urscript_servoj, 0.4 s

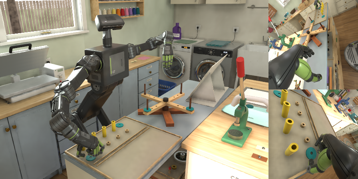R joints 58 67 -41 32 105 -87 -87, 437 -626 16, 0 0 -100, 71 71 0, 30, tips 15 16 107, 16 79 108, 6 43 74, -10 40 66, -21 39 60. L joints 102 91 -76 125 121 -78 -24, 317 289 206, -1 0 -100, -46 89 0, 72, tips 15 -3 124, 21 -90 125, 4 -90 126, -12 -91 121, -28 -93 108. Torso joints 403. Base. Camera 1088 -1209 663, -54 76 -36, 82 57 -2
servoj([1.0060, 1.1752, -0.7220, 0.5617, 1.8350, -1.5134, -1.5103]) # right
rq_move(175) # right
set_thumb([0.015, 0.016, 0.107]) # right
set_index([0.016, 0.079, 0.108]) # right
set_middle([0.006, 0.043, 0.074]) # right
set_ring([-0.010, 0.040, 0.066]) # right
set_little([-0.021, 0.039, 0.060]) # right
servoj([1.7798, 1.5832, -1.3238, 2.1772, 2.1129, -1.3555, -0.4205]) # left
rq_move(63) # left
set_thumb([0.015, -0.003, 0.124]) # left
set_index([0.021, -0.090, 0.125]) # left
set_middle([0.004, -0.090, 0.126]) # left
set_ring([-0.012, -0.091, 0.121]) # left
set_little([-0.028, -0.093, 0.108]) # left
set_torso([0.403])
set_base([0.000, 0.000, 0.0000])

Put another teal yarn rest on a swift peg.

servoj([1.0014, 1.1593, -0.7201, 0.5304, 1.8320, -1.5071, -1.5347]) # right
rq_move(173) # right
set_thumb([0.015, 0.015, 0.107]) # right
set_ring([-0.010, 0.040, 0.065]) # right
set_little([-0.021, 0.038, 0.059]) # right
rq_move(64) # left
set_thumb([0.015, -0.003, 0.125]) # left
set_index([0.021, -0.090, 0.126]) # left
set_middle([0.004, -0.090, 0.125]) # left
set_base([0.000, 0.000, 0.0001])
